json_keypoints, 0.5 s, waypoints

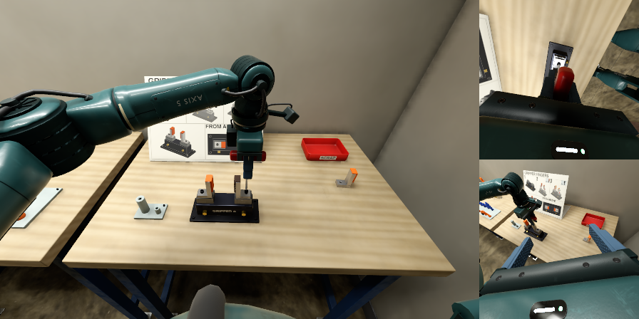R 263 -337 382, 82 36 -45, 45 -89 10, 110. L 450 -75 160, 1 0 -100, -99 15 -1, 17. Base. Head -8 39. Camera 114 -11 468, 77 -10 -63, -13 -99 0
{"right": {"points": [165.1, -380.7, 435.3, 234.4, -279.6, 375.3, 292.3, -395.3, 388.0]}, "left": {"points": [449.0, -75.4, 280.0, 431.5, -72.3, 159.8, 468.4, -78.0, 160.1]}, "base": [0.0, 0.0, 0.000], "head": [-0.132, 0.681]}

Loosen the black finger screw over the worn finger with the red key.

{"right": {"points": [165.0, -380.5, 435.3, 234.3, -279.4, 375.3, 292.2, -395.1, 388.1]}, "left": {"points": [448.0, -75.0, 279.1, 445.3, -64.8, 159.2, 452.0, -84.1, 159.1]}, "head": [-0.134, 0.679]}
